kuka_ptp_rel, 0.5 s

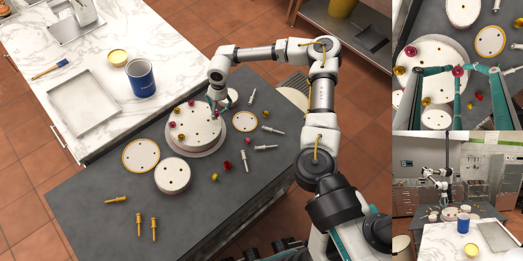R joints 74 126 -97 95 -82 69 31, 131 -693 125, 0 -1 -100, -44 90 -1, 28, tips 0 -20 198, 19 10 198, -17 9 198. Torso joints 441. Base. Camera 398 22 1258, -12 -50 -86, -96 28 -3

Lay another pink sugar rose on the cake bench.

PTP_REL {A1 -1.63, A2 -1.40, A3 1.65, A4 1.24, A5 -0.26, A6 1.92, A7 3.86}
GRIP(12.1)
SET_thumb({thumb_x 0.0, thumb_y -0.5, thumb_z 0.2})
SET_index({index_x 0.9, index_y 1.8, index_z 1.0})
SET_middle({middle_x -1.2, middle_y 0.9, middle_z 0.9})
